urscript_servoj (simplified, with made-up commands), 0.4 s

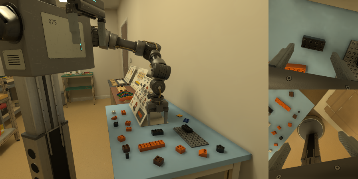R joints 142 21 -109 131 -58 37 -158, 363 -132 487, 0 0 -100, 0 -100 0, 110. L joints 75 28 -109 92 -64 -14 -85, 486 219 71, 0 0 -100, 85 53 0, 84. Torso joints 924. Camera 657 -508 439, -38 90 -23, 93 38 -3
right: servoj([2.4739, 0.3676, -1.9014, 2.2830, -1.0056, 0.6411, -2.7515])
right: rq_move(0)
left: servoj([1.3122, 0.4886, -1.9062, 1.6133, -1.1208, -0.2488, -1.4805])
left: rq_move(61)
set_torso([0.924])

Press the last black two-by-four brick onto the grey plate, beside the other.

right: servoj([2.4743, 0.3680, -1.9006, 2.2845, -1.0052, 0.6410, -2.7499])
left: servoj([1.2334, 0.4522, -1.9301, 1.4895, -1.0427, -0.2600, -1.5638])
